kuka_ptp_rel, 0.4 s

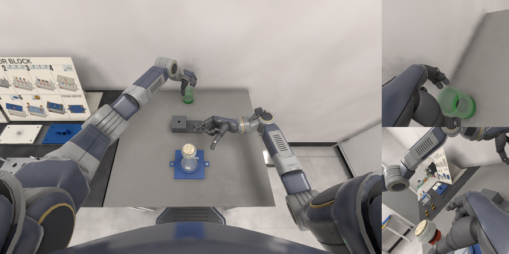R joints 61 25 -73 75 107 -87 -12, 365 -50 166, -66 73 -16, 74 67 0, 55, tips 15 -1 126, 15 95 127, 6 43 74, -10 40 65, -22 39 59. L joints 3 58 -53 38 50 -48 -11, 678 14 89, 0 0 -100, -82 57 0, 65, tips 15 -6 125, 24 -86 126, 6 -86 125, -10 -40 66, -21 -39 59. Torso joints 710. Base. Head 0 60. Camera 101 -1 704, 50 0 -87, 0 -100 0

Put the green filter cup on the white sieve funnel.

R: PTP_REL {A1 0.03, A2 0.01, A3 0.00, A4 0.08, A5 0.01, A6 -0.01, A7 0.08}
R: GRIP(50.4)
R: SET_thumb({thumb_x 0.1, thumb_y 4.6, thumb_z -0.9})
R: SET_index({index_x -0.1, index_y -2.9, index_z -0.4})
R: SET_middle({middle_x 0.0, middle_y 0.0, middle_z 0.2})
R: SET_ring({ring_x 0.1, ring_y -0.6, ring_z 1.8})
L: PTP_REL {A1 -0.22, A2 -0.12, A3 -2.15, A4 -1.78, A5 2.01, A6 2.26, A7 -0.48}
L: GRIP(54.2)
L: SET_thumb({thumb_x 0.2, thumb_y -3.5, thumb_z 0.0})
L: SET_index({index_x 0.0, index_y 5.9, index_z 0.0})
L: SET_middle({middle_x -0.1, middle_y 7.2, middle_z 0.1})
